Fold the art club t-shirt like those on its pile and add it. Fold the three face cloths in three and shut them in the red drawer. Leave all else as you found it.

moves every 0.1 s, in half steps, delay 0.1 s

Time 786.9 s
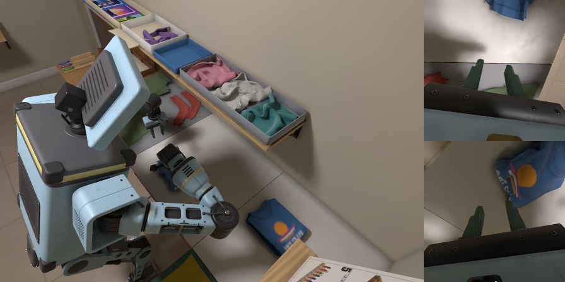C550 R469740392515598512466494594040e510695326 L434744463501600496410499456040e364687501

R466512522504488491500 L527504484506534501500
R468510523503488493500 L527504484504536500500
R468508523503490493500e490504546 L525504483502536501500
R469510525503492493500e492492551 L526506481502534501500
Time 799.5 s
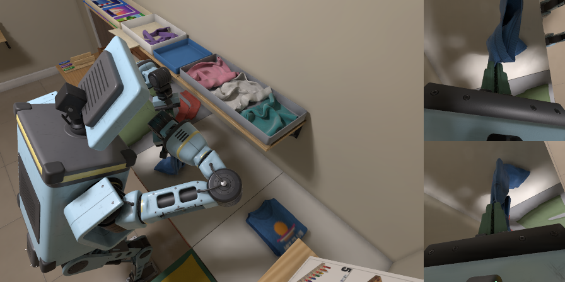C550 R465698408509594533402514485002e511655333 L459697444518597482402515485003e388669494

R526450510501476494500 L493452501496478494500
R525448509500476496500e498484486 L495450502496478494500
R523446508502478496500e497480488 L495450502497478497500e488468503
R521448507502478495500e496482489 L494448499498478495500
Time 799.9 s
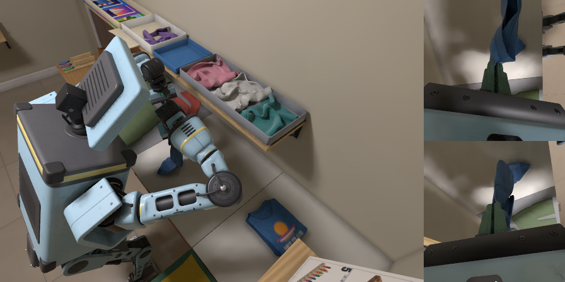C550 R470687410506594535407518468002e511652329 L457687444525595482407519468003e385664495

R521448507502478495500 L495446498496478494500
R517452506502480496500 L496450498496480494500
R516450507502482495500 L498446499499482493500
R515448507504484495500 L497446497501486494500
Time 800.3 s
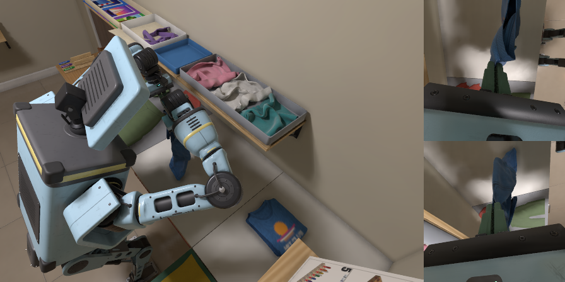C550 R474675411503593537414521454002e510649328 L456675444532594485414522454003e383657495

R514448504504486495500 L498448495501486494500
R512450503504486495500 L498450495501488494500
R510454502504488495500 L498456495501488494500
R508458501503490497500 L498460495501490494500
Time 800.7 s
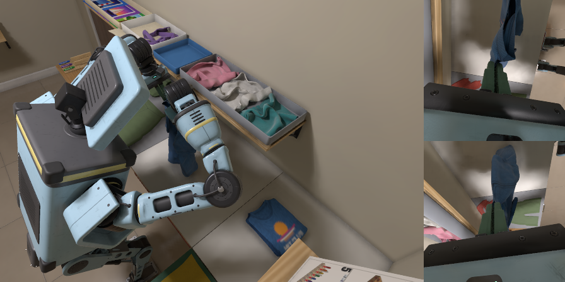C550 R477664412502591540420526445002e509646328 L456664443537592489420526446003e383651493

R505464502503490497500 L498464495500492496500
R505470502502490496500 L498470495500492496500
R505476502501494498500e496488500 L499476497500492496500
R503480503501496498500e496488498 L499480497
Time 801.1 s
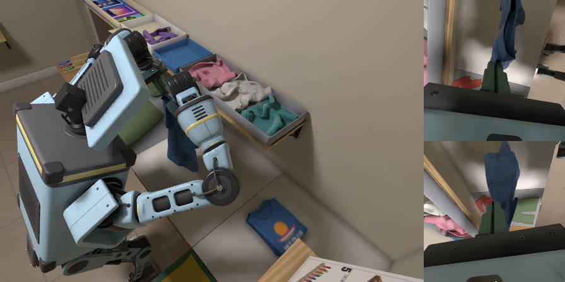C550 R479656413501591542425529440002e508643328 L455656442542590492425529440003e383645491

L500488500500498500500
L500496500
R502502501500498500500
hold
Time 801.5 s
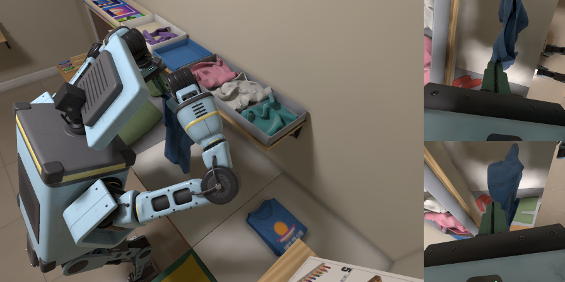C550 R479655413501591542426529440002e508642329 L455655442542591492426529440003e383644491

hold
hold
hold
hold
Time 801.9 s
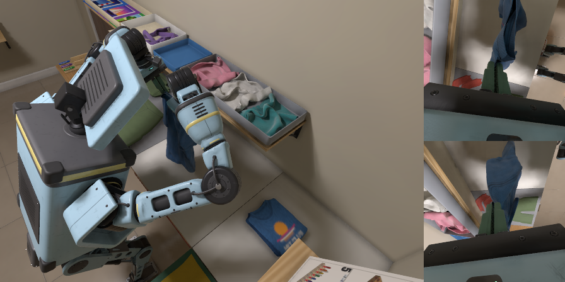C550 R479655413501591542426529439002e508642329 L455655442542590492426529440003e383644491

hold
hold
hold
hold
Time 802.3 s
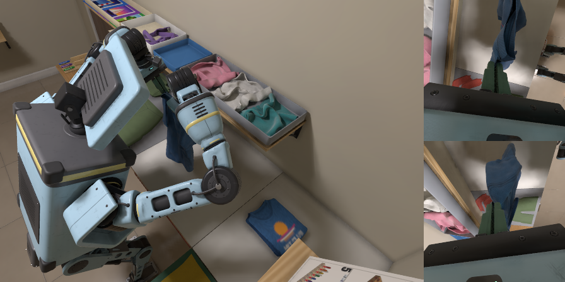C550 R479655413501591542426529439002e508642329 L455655442542590492426529440003e383644491

hold
hold
hold
hold
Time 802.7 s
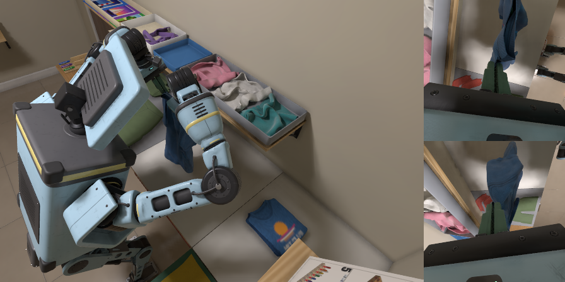C550 R479655413501591542426529439002e508642329 L455655442542590492426529440003e383644491

hold
hold
hold
hold
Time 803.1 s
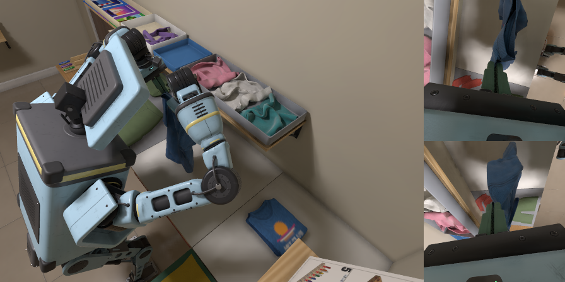C550 R479655413501591542426529439002e508642329 L455655442542590492426529440003e383644491

hold
hold
hold
hold
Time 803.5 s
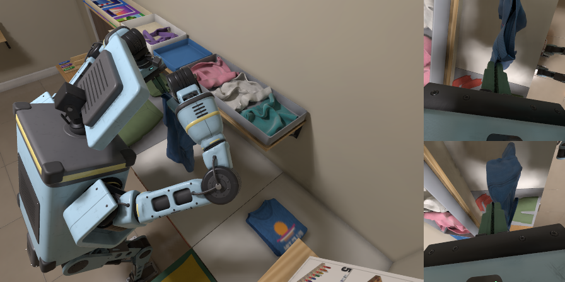C550 R479655413501591542426529439002e508642329 L455655442542590492426529440003e383644491

hold
hold
hold
hold
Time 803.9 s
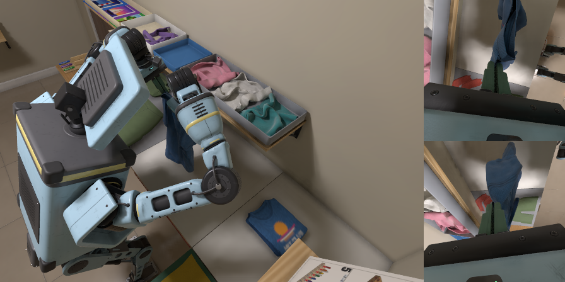C550 R479655413501591542426529439002e508642329 L455655442542590492426529440003e383644491

hold
hold
hold
hold
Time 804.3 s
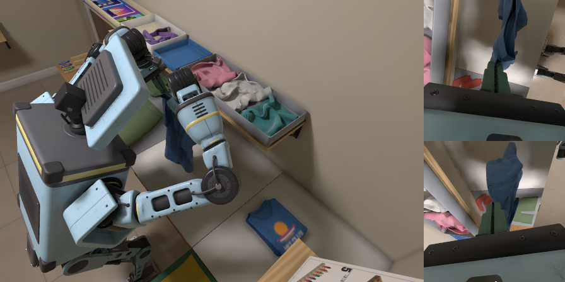C550 R479655413501591542426529439002e508642329 L455655442542590492426529440003e383644491

R496498498499500502500 L496498500499500502500
R492498499496500505500 L491498500497500503500
R486496498495500506500 L486496498495500506500
R484496497492500507500 L482496496494500508500
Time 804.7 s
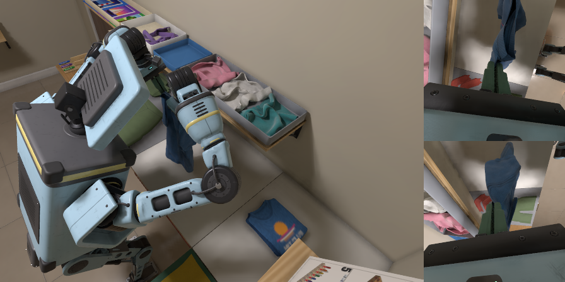C550 R478655413499591541426526439002e508642329 L454655442540591491425527439003e383644491

R480494495491500509500 L481494494493498510500
R477496496491500509500 L476496494492498512500
R476496494489500510500 L475496493492500514500
R473496492488500512500 L473498492491500516500
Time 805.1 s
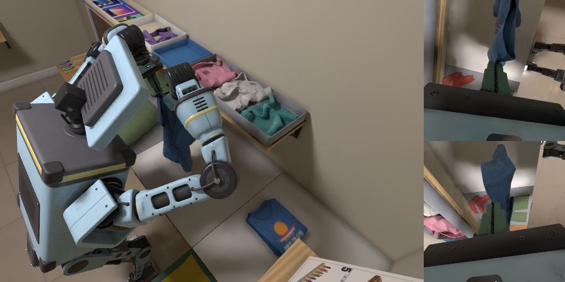C550 R473654412493593535424518437002e507641332 L449654440533593486424518438003e383644491

R471498491488500512500 L472498489491500516500e496496500
R473500488488500512500 L472500489491500516500e493496501
R474498486487500514500 L473498488489500515500e494492499
R472498485487500514500 L473498483489500515500e492488499
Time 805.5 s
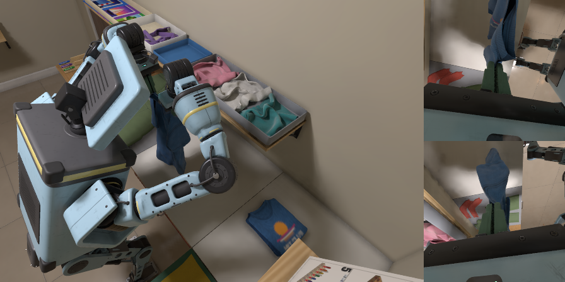C550 R467653409484595526423505437002e506640335 L443654438522595480422504437003e382643491

R473502481486500511500 L472500479491500516500e487484499
R473504477486500511500 L470504475491500516500e492490499
R468506474487500514500e500498496 L469506473491500516500
R466508474487500514500e502502496 L467510472490500517500
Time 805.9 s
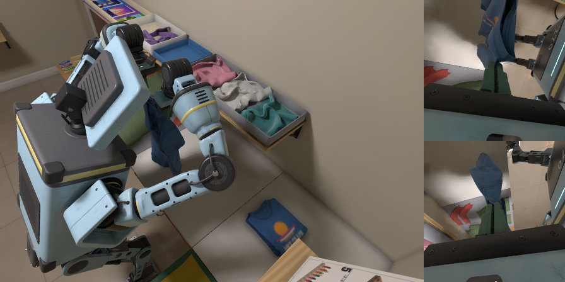C550 R461654405475595517423491437002e506640337 L437654433511596473423491437003e380641491

R468510474486500511500e503504499 L470512475490500517500
R473516477486498511500 L476516480491500516500
R485518484490498508500 L487520485495500511500
R498520490491500505500 L500524491499502506500
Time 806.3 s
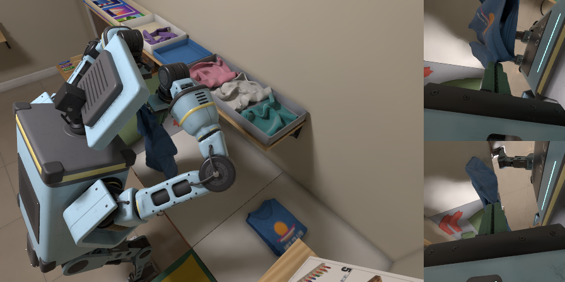C550 R455657400467594507425479438002e506640336 L431657428501594467425479438003e380642491

R509526489496500500500 L511526490503502503500
R517532486498498495500 L519532487
R524538485498498495500 L523536484504500500500
R526540486498500495500 L523536484506502501500
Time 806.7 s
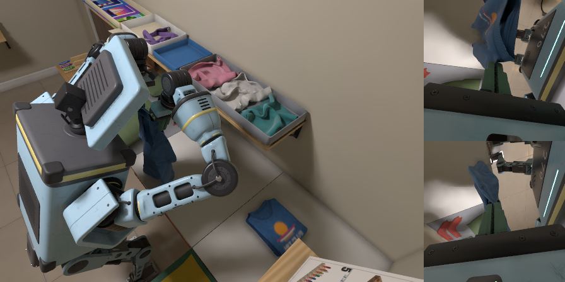C550 R457663397468595504425478438002e508644335 L434663426498595468425478438003e383644491

R526536486501500494500 L524534487507500499500
R524532487501498494500 L526532490505500498500
R526530492501498494500 L527530493505500498500
R528528495501500492500e505510480 L528530495506500496500
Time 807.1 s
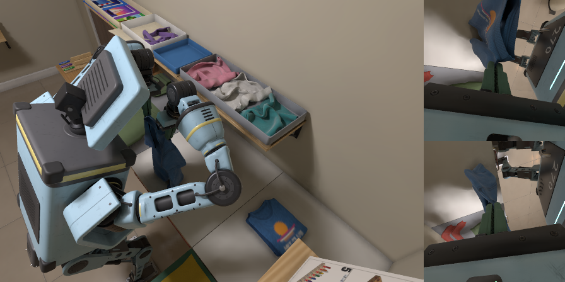C550 R463671394472596504424481437002e510649330 L439671423499596473424481438003e389646489

R530526496501500492500e502504481 L532526497507500494500
R532526497501500492500e504510482 L533524495506500496500
R532524497503500493500 L532522497508500497500
R531522499503500493500 L530520501506502496500
